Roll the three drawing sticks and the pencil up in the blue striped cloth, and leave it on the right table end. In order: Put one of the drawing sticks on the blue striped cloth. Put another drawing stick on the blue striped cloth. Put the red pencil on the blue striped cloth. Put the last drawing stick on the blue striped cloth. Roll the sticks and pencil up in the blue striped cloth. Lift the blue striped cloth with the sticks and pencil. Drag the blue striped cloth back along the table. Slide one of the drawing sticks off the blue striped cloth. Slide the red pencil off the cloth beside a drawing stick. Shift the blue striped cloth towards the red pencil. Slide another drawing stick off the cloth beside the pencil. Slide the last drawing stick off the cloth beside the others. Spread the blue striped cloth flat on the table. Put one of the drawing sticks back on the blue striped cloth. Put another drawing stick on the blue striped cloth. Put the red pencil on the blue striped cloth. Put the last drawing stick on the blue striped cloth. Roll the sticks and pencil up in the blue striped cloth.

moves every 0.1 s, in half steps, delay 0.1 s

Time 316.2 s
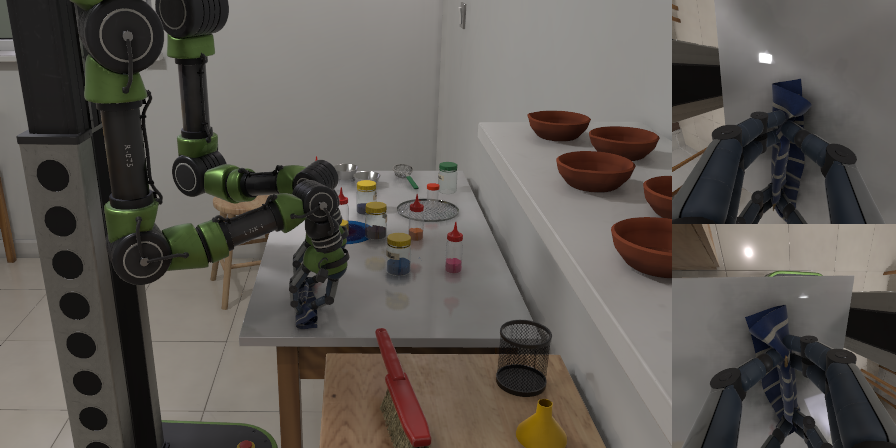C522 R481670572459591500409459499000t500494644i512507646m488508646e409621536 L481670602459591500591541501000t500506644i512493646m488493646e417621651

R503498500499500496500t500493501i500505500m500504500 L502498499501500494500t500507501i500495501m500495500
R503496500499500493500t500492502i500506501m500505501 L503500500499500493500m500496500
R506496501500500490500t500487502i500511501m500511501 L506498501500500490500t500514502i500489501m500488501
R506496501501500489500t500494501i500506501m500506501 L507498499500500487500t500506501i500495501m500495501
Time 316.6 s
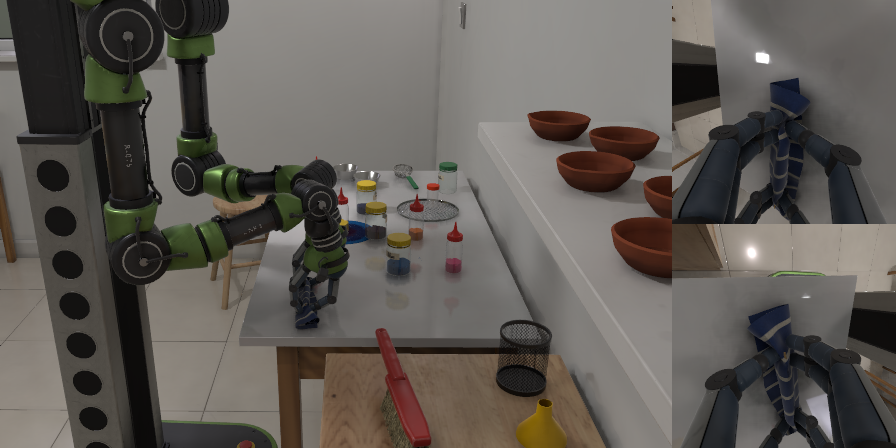C522 R481670572462592499408462499007t500487645i512512646m488512646e409621536 L481670602462593500593538501005t500511645i512489646m488489646e416621651

R508498501500500487500t500492500i500508500m500508500 L509496498499500486500t500510500i500491500m500491500
R510498500500500484500t500497500i500504500m500503500 L510496500499500486500t500503500i500496500m500497500
R511498501500500484500t500494500i500506500m500506500 L510496500500500484500t500507500i500493500m500493500
R511498501500500484500 L510498500500500484500i500495500
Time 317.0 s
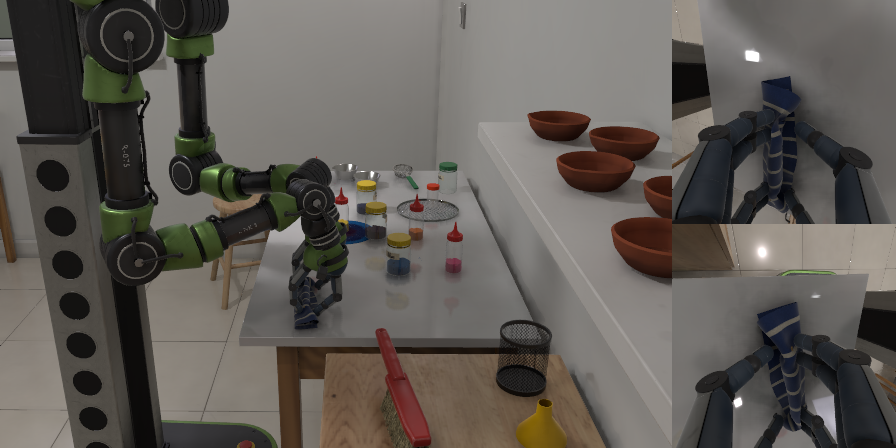C522 R483670572470595500405470499023t500479646i512520646m488520647e407621535 L483670602470595499595530501022t500521646i512481647m488481647e414621652

R511498501500500484500 L512498498500500484500
R514496501500500484500 L513496500500500484500
R513492500500500487500i500501500 L513490500501500486500
R513484500500500487500 L511484501500500487500
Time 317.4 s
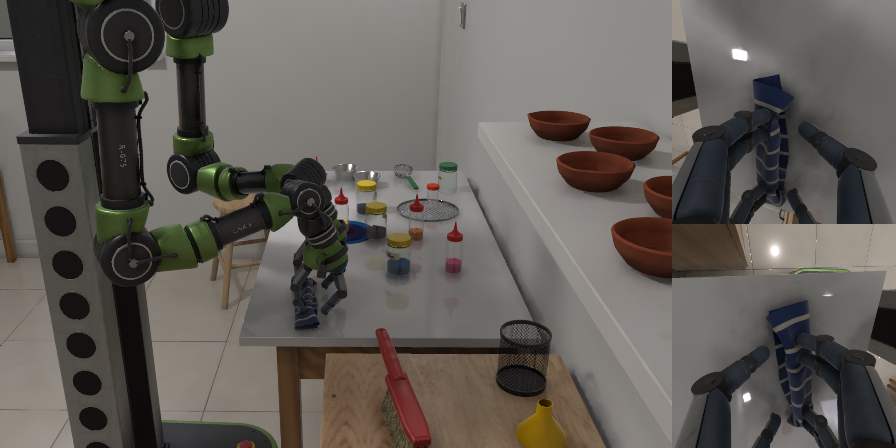C522 R486670572478598500402478499031t500476646i512523647m488523647e405621534 L486669602479598500598521501031t500525646i512477647m488477647e413621654

R507476499500500487500 L508478501500500487500
R503472500500500487500 L501474502498500488500
R497472500500500490500 L498472501500500490500
R496474501499500493500 L497476500501500492500
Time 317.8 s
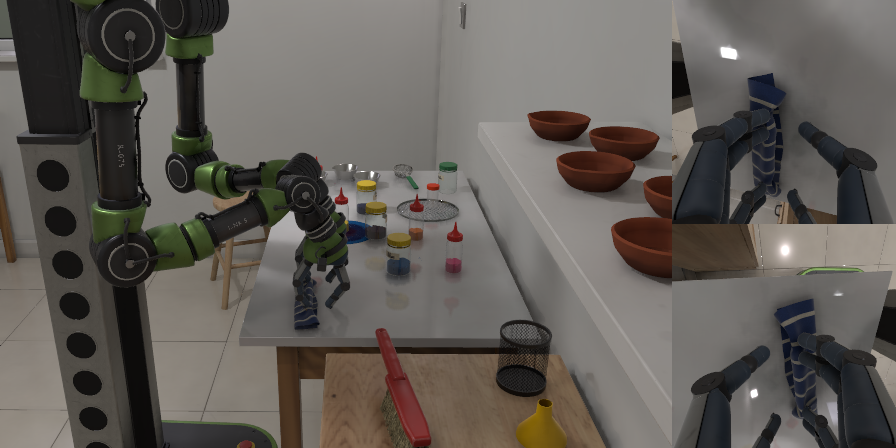C522 R488666572486599500401486499031t500476646i512523647m488523647e403621533 L488666602486599499599514501031t500525646i512477647m488476647e411621655

R496480501501500494500 L497480500
R497486500 L497486500
hold
hold
